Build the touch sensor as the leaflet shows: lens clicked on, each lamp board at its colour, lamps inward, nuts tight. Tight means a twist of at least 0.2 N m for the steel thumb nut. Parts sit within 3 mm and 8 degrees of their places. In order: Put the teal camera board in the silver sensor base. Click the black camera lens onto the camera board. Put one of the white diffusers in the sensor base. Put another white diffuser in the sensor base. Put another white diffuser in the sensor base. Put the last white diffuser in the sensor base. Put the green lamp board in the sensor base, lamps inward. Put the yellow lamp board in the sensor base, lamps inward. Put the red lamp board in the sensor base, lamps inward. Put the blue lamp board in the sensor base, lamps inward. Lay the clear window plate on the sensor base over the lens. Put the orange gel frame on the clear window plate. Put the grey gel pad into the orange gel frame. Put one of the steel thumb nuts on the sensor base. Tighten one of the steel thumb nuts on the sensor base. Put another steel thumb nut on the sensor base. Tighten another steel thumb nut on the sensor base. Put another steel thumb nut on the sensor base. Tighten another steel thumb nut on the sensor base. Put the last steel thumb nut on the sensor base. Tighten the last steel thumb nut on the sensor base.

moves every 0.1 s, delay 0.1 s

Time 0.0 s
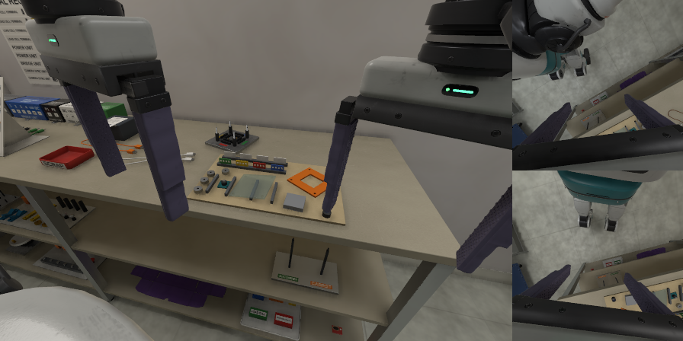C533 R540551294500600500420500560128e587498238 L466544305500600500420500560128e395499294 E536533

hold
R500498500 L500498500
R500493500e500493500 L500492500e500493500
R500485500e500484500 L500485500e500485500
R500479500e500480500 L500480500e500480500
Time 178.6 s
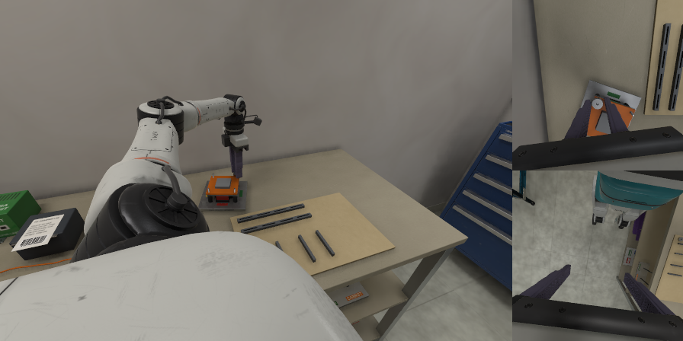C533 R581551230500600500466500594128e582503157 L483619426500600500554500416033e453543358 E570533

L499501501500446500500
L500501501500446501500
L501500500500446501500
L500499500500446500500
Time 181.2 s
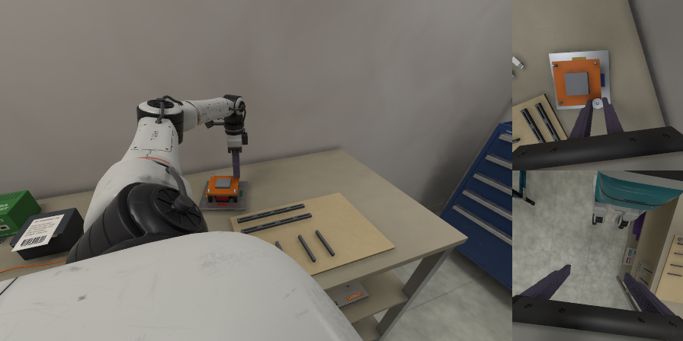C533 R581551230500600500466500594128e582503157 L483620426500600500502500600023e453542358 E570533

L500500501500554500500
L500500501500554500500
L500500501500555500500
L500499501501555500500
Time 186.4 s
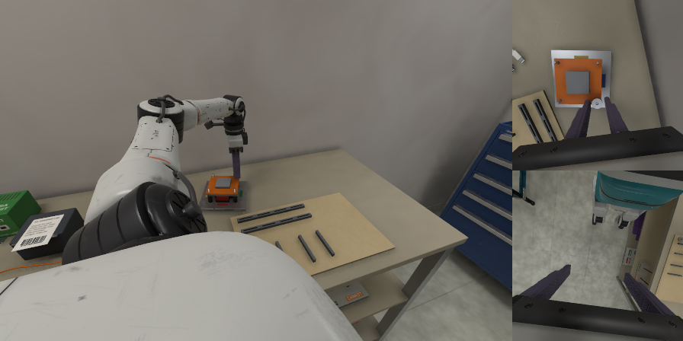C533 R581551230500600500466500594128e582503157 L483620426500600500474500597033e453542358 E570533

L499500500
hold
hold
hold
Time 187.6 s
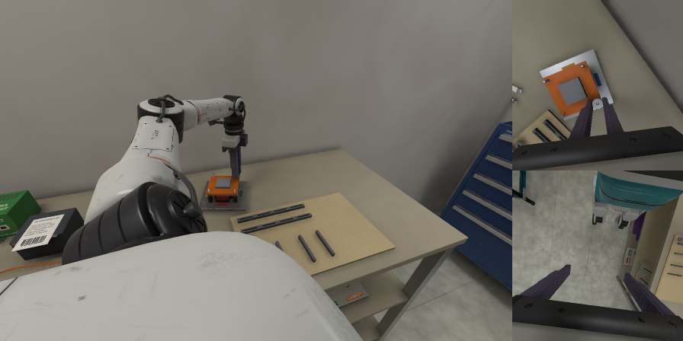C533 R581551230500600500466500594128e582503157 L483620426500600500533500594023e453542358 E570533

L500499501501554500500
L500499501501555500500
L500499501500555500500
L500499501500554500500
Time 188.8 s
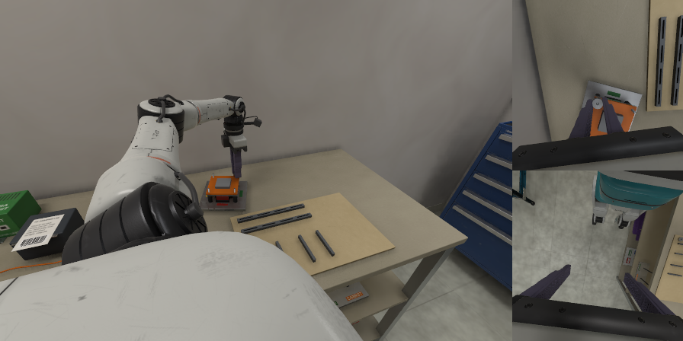C533 R581551230500600500466500594128e582503157 L483620426500600500529500404023e453542358 E570533

L501499500500555500500
L501499500500554500500
L501499500500554500500
L501499500500554500500
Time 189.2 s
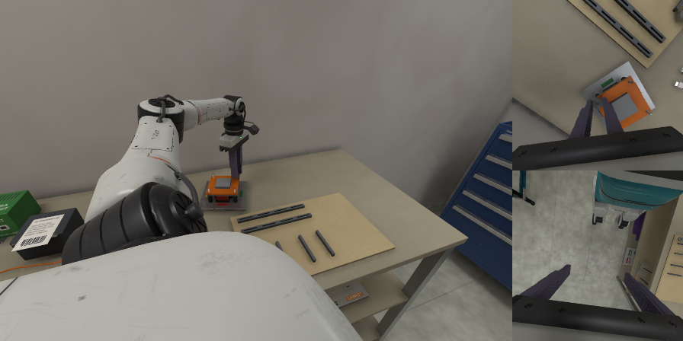C533 R581551230500600500466500594128e582503157 L483620426500600500448500415023e453542358 E570533

L500498500500555500500
L500498500500555500500
L501498500500554500500
L501499501500550500514
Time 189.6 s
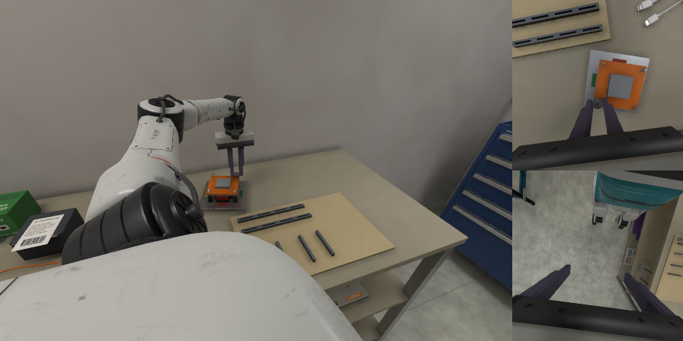C533 R581551230500600500466500594128e582503157 L483620426500600500402500482023e453542358 E570533

L501499501500532500510
hold
L501498500
L500499500500496500500
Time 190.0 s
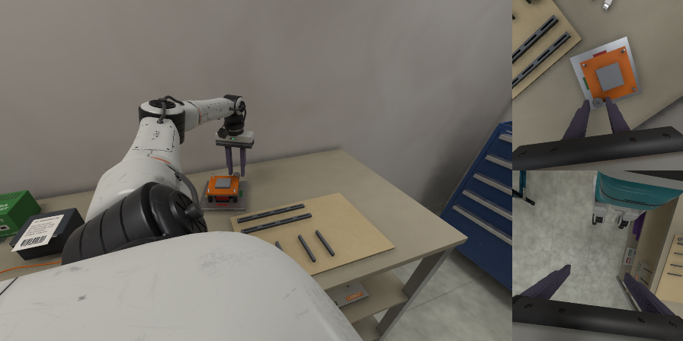C533 R581551230500600500466500594128e582503157 L483620426500600500402500520035e453542358 E570533

L500500500500476500500
L500500499500456500500
L500500499500448500500
L500500500500446500500
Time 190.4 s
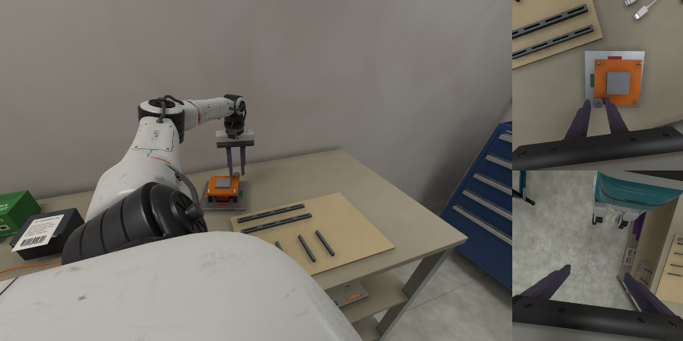C533 R581551230500600500466500594128e582503157 L483619426500600500403500475033e453542358 E570533

L500500500500445500500
L500500500500445500500
L500500500500446500500
L500500500500446500500
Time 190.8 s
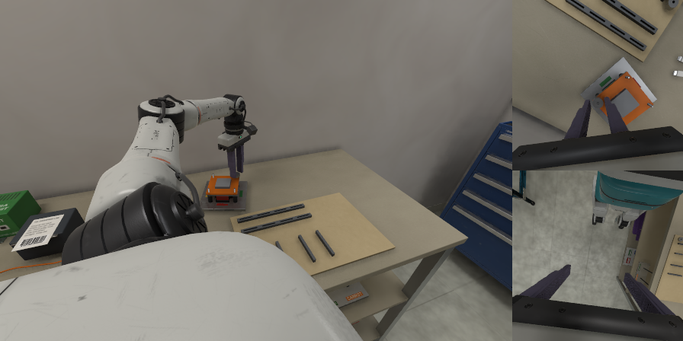C533 R581551230500600500466500594128e582503157 L483619426500600500454499411033e453542358 E570533

L500500500500446500500
L500500500501446500500
L500500500501445500500
L500500500500445500500
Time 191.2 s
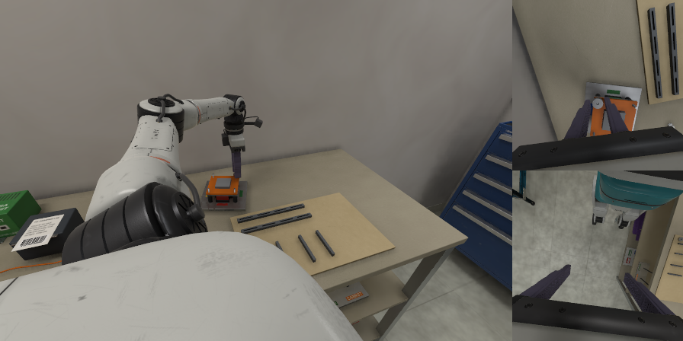C533 R581551230500600500466500594128e582503157 L483619426500600500535500406033e453541358 E570533

L500500501500446500500
L500500500500446500500
L500500500500446500500
L500500500500446500500
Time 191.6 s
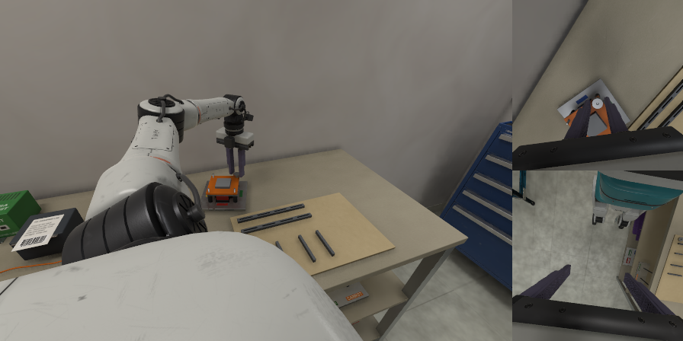C533 R581551230500600500466500594128e582503157 L483619426500600500593500463033e453542358 E570533

L500500500500446500500
L500500500500446500500
L500500500500445500500
L500500500500445500500
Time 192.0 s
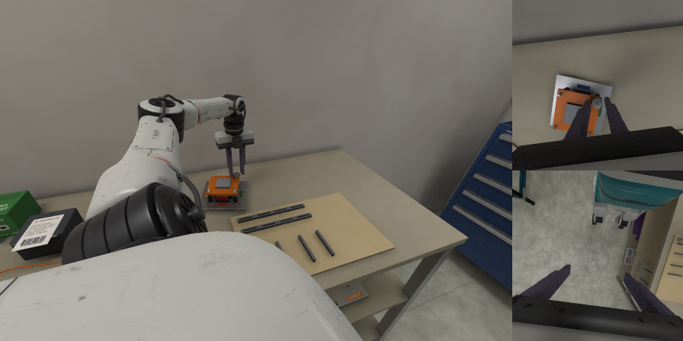C533 R581551230500600500466500594128e582503157 L483619426500600500590500544033e453542358 E570533

L500499500500446500500
L500499500500446501500
L500500500500446501500
L500501500500446500500
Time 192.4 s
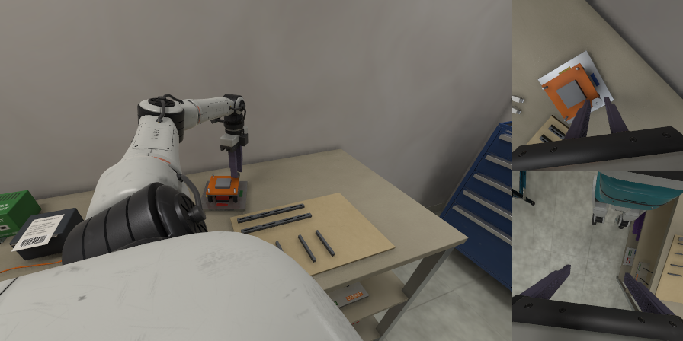C533 R581551230500600500466500594128e582503157 L483619426500600500527500596033e453542358 E570533

L500500500500446500500
L500500500500449500467
L500501499500469500500
L500500499500490500500
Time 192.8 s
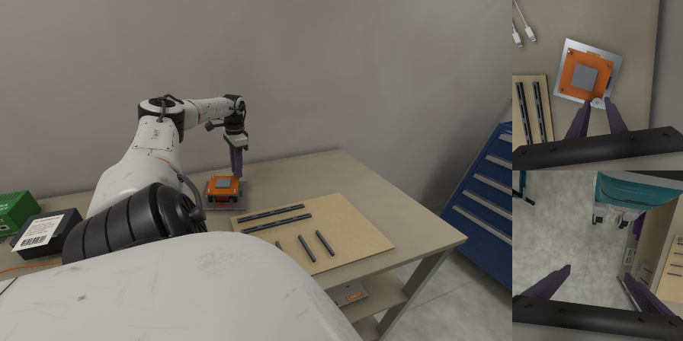C533 R581551230500600500466500594128e582503157 L483619426500600500453500588033e453542358 E570533

L500500500
hold
hold
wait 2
L500500500500524500500
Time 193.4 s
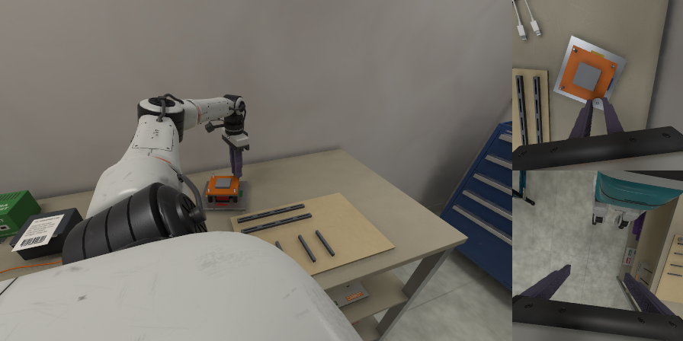C533 R581551230500600500466500594128e582503157 L483619426500600500450500586024e453541358 E570533

L500500500500547500500
L500500500500553500500
L500500500500554500500
L500500501500555500500
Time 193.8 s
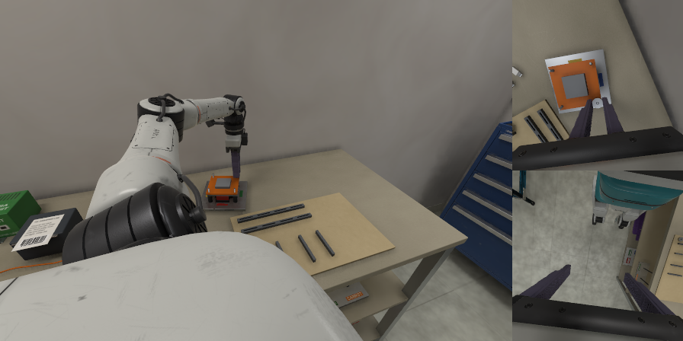C533 R581551230500600500466500594128e582503157 L483620426500600500514500599024e453541358 E570533

L500500501500554500500
L500500501500554500500
L500500501500555500500
L500499501501554500500
